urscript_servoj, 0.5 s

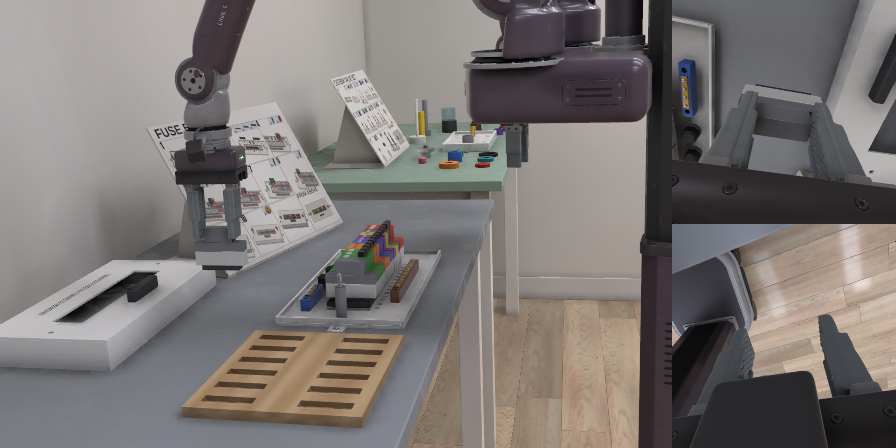R joints 62 27 44 109 -43 0 -19, 186 -425 132, 0 0 -100, 0 -100 0, 58. L joints 9 52 18 84 0 26 -90, 494 254 136, 0 0 -100, 99 16 0, 44. Torso joints 845. Base. Camera -186 1347 427, 40 -89 -22, -92 -39 -6
servoj([1.0877, 0.4735, 0.7759, 1.8980, -0.7571, -0.0040, -0.3274]) # right
rq_move(99) # right
servoj([0.1512, 0.9106, 0.3116, 1.4598, 0.0025, 0.4575, -1.5673]) # left
rq_move(136) # left
set_torso([0.845])
set_base([0.000, 0.000, 0.0000])

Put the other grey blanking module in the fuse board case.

servoj([1.0874, 0.4745, 0.7747, 1.8984, -0.7569, -0.0044, -0.3272]) # right
servoj([0.1219, 0.7889, 0.4286, 1.6620, 0.0011, 0.2604, -1.5457]) # left
rq_move(162) # left
